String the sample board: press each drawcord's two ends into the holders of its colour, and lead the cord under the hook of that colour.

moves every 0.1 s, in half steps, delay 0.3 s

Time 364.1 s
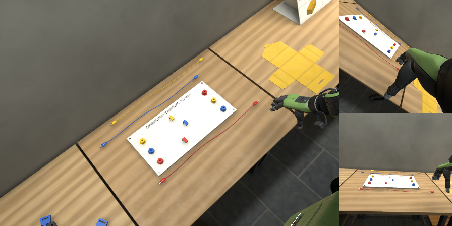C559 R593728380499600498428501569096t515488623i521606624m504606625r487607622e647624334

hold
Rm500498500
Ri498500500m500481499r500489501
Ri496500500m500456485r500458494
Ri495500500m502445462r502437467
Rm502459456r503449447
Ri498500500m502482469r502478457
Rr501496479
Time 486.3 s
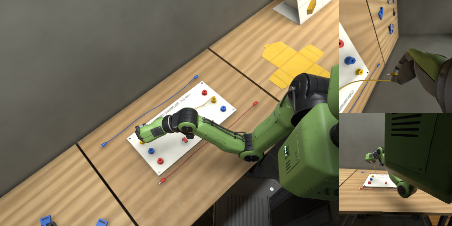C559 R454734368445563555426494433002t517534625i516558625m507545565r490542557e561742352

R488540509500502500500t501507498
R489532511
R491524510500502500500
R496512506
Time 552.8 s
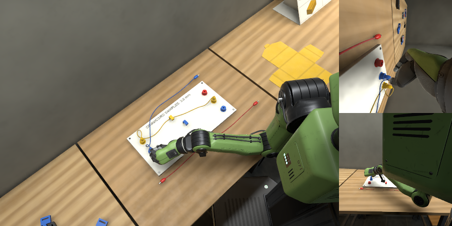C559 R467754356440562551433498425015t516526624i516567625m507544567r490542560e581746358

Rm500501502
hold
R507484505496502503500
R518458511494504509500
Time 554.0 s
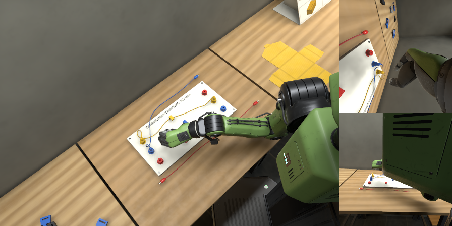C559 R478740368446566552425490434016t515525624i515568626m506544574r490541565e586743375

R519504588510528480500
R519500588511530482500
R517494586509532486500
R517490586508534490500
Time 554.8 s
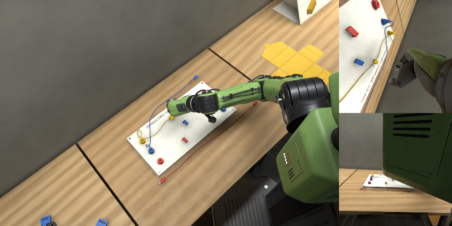C559 R488742406490568573406517471016t515525624i515568626m506544574r490541565e580727410

R517490566504536501500
R516492562503536504500
R517496558503536504500
R516500552501534506500
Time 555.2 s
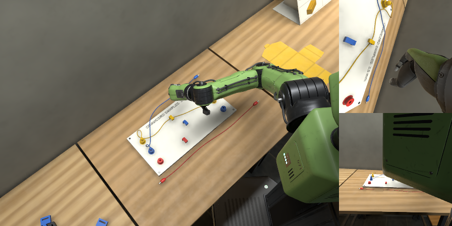C559 R493739424514565575402520501016t515525624i515568626m506544574r490541565e576716420

R515508546500534508500
R515516544498534509500
R512520542498532509500
R514524540498530509500
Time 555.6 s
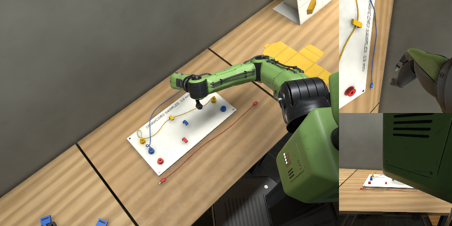C559 R497740436530566569405515527016t515525624i515568626m506544574r490541565e575712424

R514528540498530509500
R514530540498528509500
R514532540498528511500
R514534542498526511500
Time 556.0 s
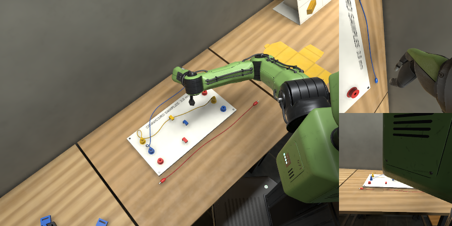C559 R500745445541570559413510549016t515525624i515568626m506544574r490541565e574711424

R517538544500524508500
R519540543500524508500
R518540539500522510500
R519540537500518508500
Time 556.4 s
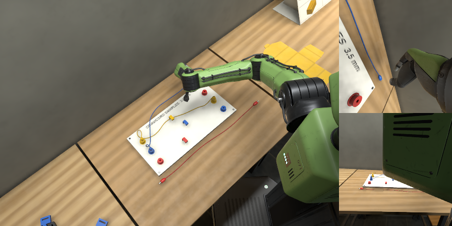C559 R503752453546573550423505563016t515525624i515568626m506544574r490541565e574711424

R516532528499512506500
hold
hold
hold
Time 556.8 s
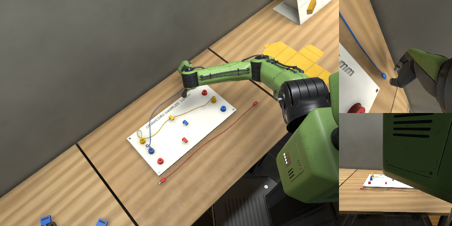C559 R508761462549576542434502575016t515525624i515568626m506544574r490541565e575712423

R500500500500500500500
Rt500503501i500496500
R500504500t500502500i500496499
R502510502498500498500t501508498i501490497m500500498r500500499
R504516501497500496500t500503499i500497499m500499500r500499501
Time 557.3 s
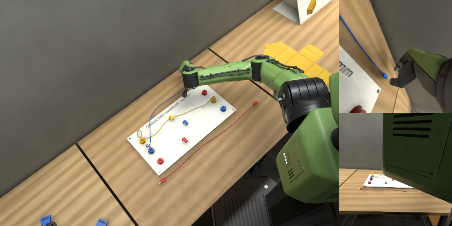C559 R508762462549577541434501575016t515526624i515568626m506544574r490541565e575712423

R504518501497500494500t500507499i500494499m500500499r500500499
R504518501497500494500t500511497i501491497m500500497r500500497
R504518501497500496500t499498501i499503501m500500501r500500501
R505516503497500496500m500500502
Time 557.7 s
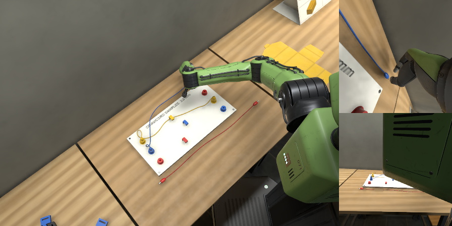C559 R509764463550577540434504575006t516531623i516561624m506543573r490540566e575714422

R502512502
R500506500
hold
hold
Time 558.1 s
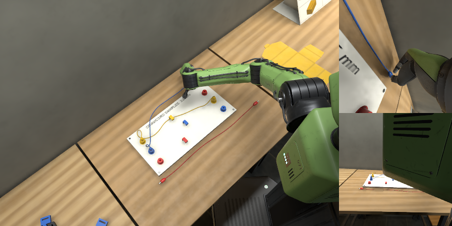C559 R510768463552576538435507575004t515533623i516561624m506543574r490540566e574715421

R502502500t500502500i500498500
R502504500t501505499i501497499r500500499
R502506500500500500500t500502500i500499500
R500506500t501505499i501497499m500500499
R500506500498500500500t501510497i501491497m500500497r500500497
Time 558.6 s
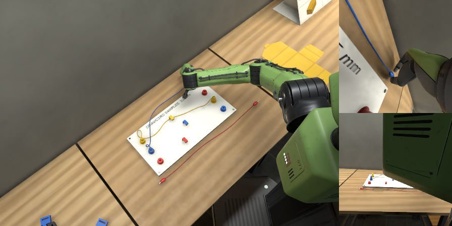C559 R510769463553576538435508575007t515531624i515562625m506544574r490540566e575715421

R500508500t500498501i500501501m500500501r500500501
R502506500t500501500i500499500m500500501r500500501
R502506500t502506498i501494498m500500498r500501498
Rt501510497i501491497r500500497
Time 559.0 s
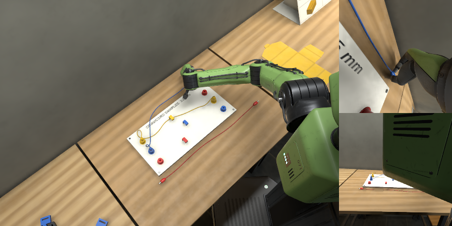C559 R510770464553576537435508575001t515536623i516559624m506544573r490540565e574716421

Rt501505498i501495498m500500497r500500497
R502504500t501505499i501495499m500500497r500500497
Rm500500497
Rt501507498i501493498m500500497r500500497
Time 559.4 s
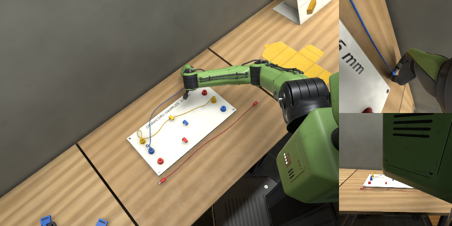C559 R510771463552577537434508575001t515536623i516560624m506544571r490541563e575716420

Rt502511497i502489497m500500497r500501497
Rm500500497
Rt502511496i502488496m500500497r500501498
Rt502512496m500500497r500501498
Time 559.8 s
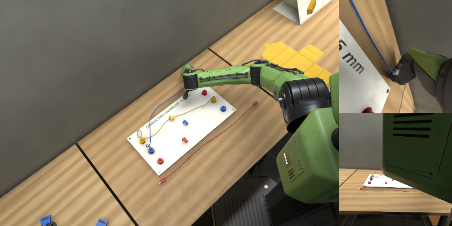C559 R510771463552577537434508575001t515536623i516560624m507544568r490541560e575716420

hold
Rm500501498r500501499
hold
hold
R502502500
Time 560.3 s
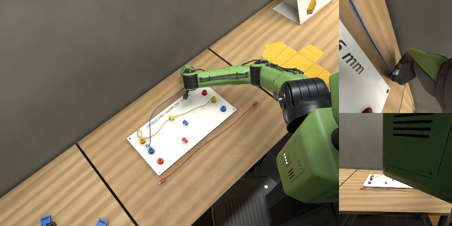C559 R510771463552577537434508575001t515536623i516559625m507545563r490543556e575716420

R502496500e502492500
R502484502e502480500
R500470502t501510497i502490497e500468500
R500460500t500505499i501494499e500460500
R500452498t500504499i500496499m500500501e500456502
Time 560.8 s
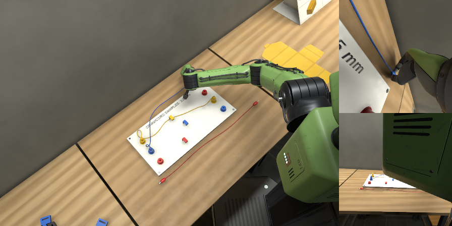C559 R510770463552577537434508575001t515536623i516559625m507545563r490543556e575715420

R502444500r500500501e501452504
R502446500m500499502e501452504
R500450500t501505499i501494499e500454502
R500454500e500456500
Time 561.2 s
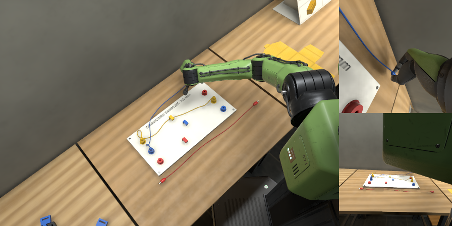C559 R510760463552577537435508575002t515535624i516560625m507545563r490543556e575707420

R500456500e500456500
R502458500t500506499r500499501e502456500
R502452500e502456502
R500452500e500456502
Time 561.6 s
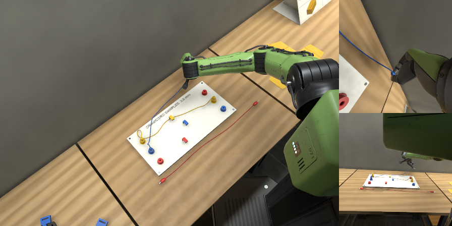C559 R510750464553576538435508575002t515535624i516560626m507544564r490543557e575697421

R500454500e500456500
R500456500e500456500
R500454500e500456502
R502454500e500456502
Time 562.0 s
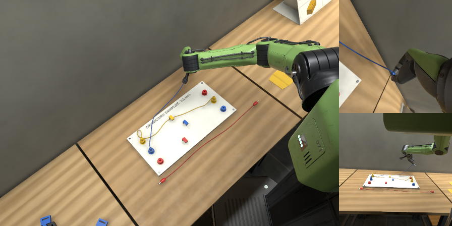C559 R510740464552576538435508575001t514536625i516560626m507544564r490542558e575687421

R502454500e502456502
R500454500e500456502
R500452500e500456502
R500454500e500456500
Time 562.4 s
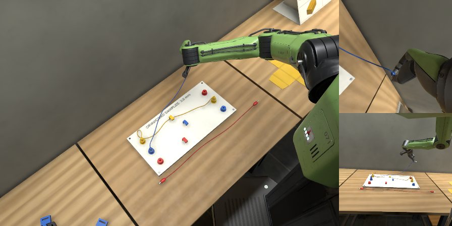C559 R510729463553576538435508575001t514536625i516560626m507544564r490542558e575674421

R502460500e502458500
R502468500e502462498
R500478500e500474498
R500490500
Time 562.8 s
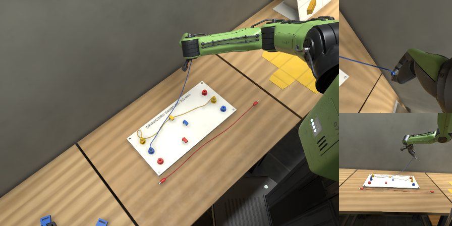C559 R510719463552577537435508575001t514536625i516560626m507544564r490542558e575665421

hold
hold
hold
hold
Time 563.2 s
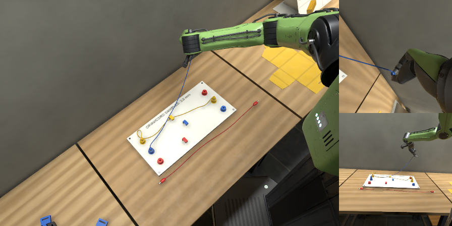C559 R510716464552577537435508575001t514536625i516560626m507544564r490542558e575661420

hold
hold
Rt502506498i501493498m500500501
hold
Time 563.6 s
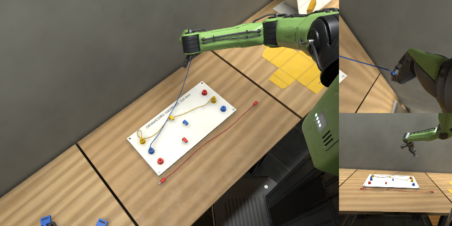C559 R510716464552577537435508575001t514536625i516560626m507544564r490542558e575661420

hold
hold
hold
R517492493503492495500
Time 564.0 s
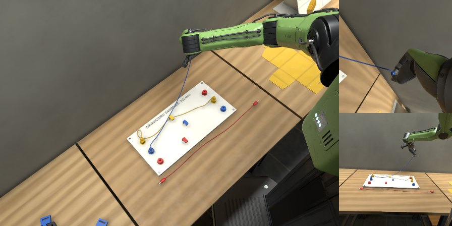C559 R510716464552577537435508575001t515536624i516560626m507544565r490542558e575661420

R534486485506486491500
R543484479506484489500
R544486475506482489500
R545488469504482487500
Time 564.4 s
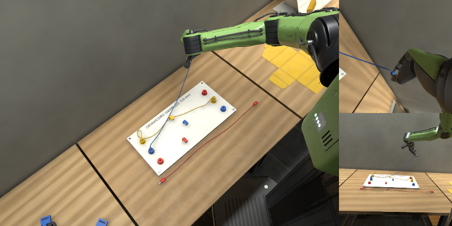C559 R514715462553574542431509572001t515536624i516560626m507544565r490542558e579659422

R546490466504484487500t500507498i501493497
R548492464502484487500t500508498i501491497m500501499r500501499
R550496462500484488500t500510497i501490497m500501498
R551500457498486488500t501511496i502489496
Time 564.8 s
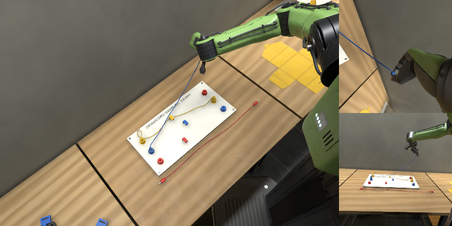C559 R522712457553568551424512563001t515536624i516559626m507544565r490542558e586654426

R550502454496490489500t501513496i502487496r500500499
R547504450492492491500t502514495i503486495
R547508448491494494500i502487495
R545514448489500496500m500500499
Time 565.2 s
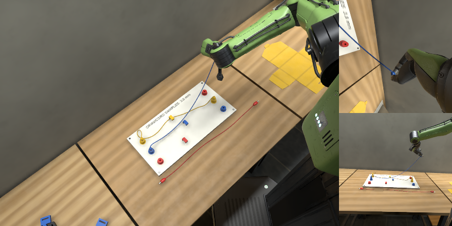C559 R533711448552564557418519554001t515536624i516559625m507545564r490543557e593647429

R543520447485504499500
R540526445482508503500
R538532444481510506500
R534538446477508509500
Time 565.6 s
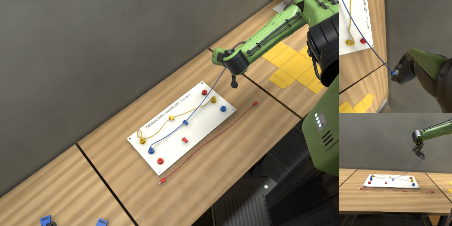C559 R543713437553566554417525550000t515536624i516559625m507545563r490543556e599644429

R531544449474502511500
R524548455472498514500
R517550460471498516500
R512548467471496518500
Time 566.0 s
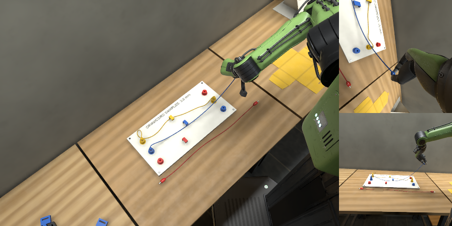C559 R551721425551576541418528550000t515537624i516559625m507545563r490543556e607647425

R508540476471494520500
R503532483471490518500
R502528487471488516500
R500526492471490516500
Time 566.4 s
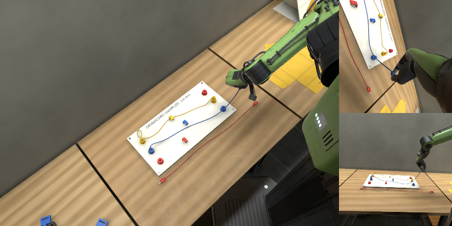C559 R554732417540588525413528541000t515537624i516559625m507545563r490543556e613645424

R499522494470492514500
R497520496468494514500
R495520497468498514500
R495520497471504516500
